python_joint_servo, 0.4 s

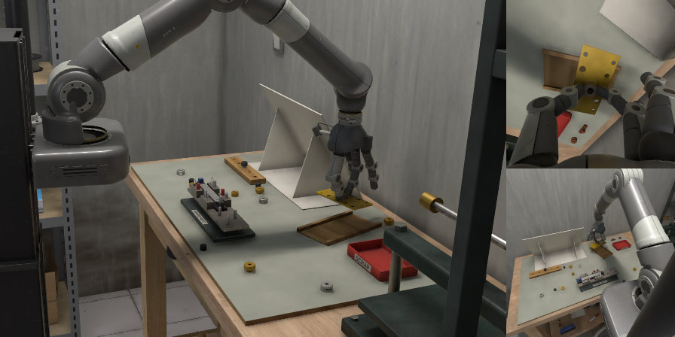R joints -1 49 0 80 -15 59 -50, 709 11 112, 0 0 -100, 82 58 0, 18, tips 0 -22 175, 30 95 176, 0 19 177, -30 96 176. Torso joints 881. Base. Camera 54 -1498 707, 25 91 -32, 97 -25 3
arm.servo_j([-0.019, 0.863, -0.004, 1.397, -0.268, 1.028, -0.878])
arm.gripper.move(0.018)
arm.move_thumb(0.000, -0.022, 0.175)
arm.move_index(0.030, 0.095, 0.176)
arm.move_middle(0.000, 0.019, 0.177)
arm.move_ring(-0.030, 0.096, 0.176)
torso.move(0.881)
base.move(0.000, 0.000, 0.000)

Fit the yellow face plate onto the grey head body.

arm.servo_j([-0.022, 0.723, -0.009, 1.631, -0.237, 0.921, -0.814])
arm.gripper.move(0.003)
arm.move_thumb(0.000, -0.002, 0.166)
arm.move_middle(0.000, -0.012, 0.161)
